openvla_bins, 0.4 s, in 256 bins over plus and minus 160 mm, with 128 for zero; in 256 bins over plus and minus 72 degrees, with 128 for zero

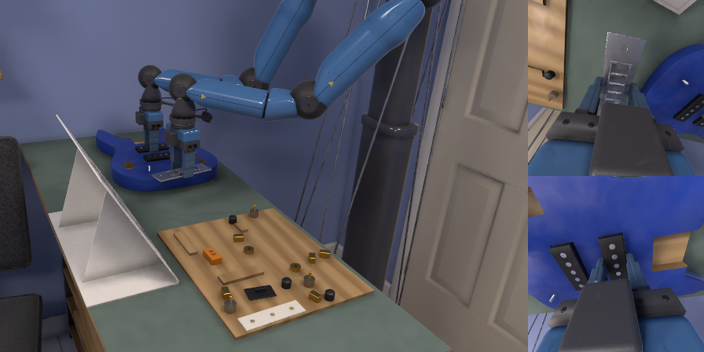R -367 -100 1652, -8 92 39, -51 -38 77, 37. L -222 -18 1374, -8 91 40, -64 -35 68, 50. Base. Camera 652, 7 -92 -40

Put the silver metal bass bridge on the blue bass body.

128 128 128 128 128 128 142 128 128 128 128 128 128 97 128 128 128
